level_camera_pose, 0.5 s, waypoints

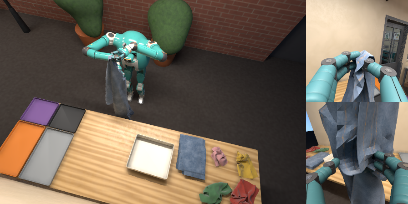R -257 1255 920, 14 10 -98, -99 0 -14, 72, tips 0 -45 146, 12 44 146, -12 44 146. L -245 926 861, -60 -19 -78, -79 -1 61, 0, tips 0 10 145, 12 -1 142, -12 -3 143. Base. Camera 2483, 5 87 48, 100 -5 0
R436814480514510402401500486072t500500500i500500500m500500500 L439732465440481422421499561000t500500500i500500500m500500500 B500500500

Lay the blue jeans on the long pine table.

R436814480514510402401500486058t500508500i500492500m500492500 L439731465440480422421499561000t500475485i500510495m500512494
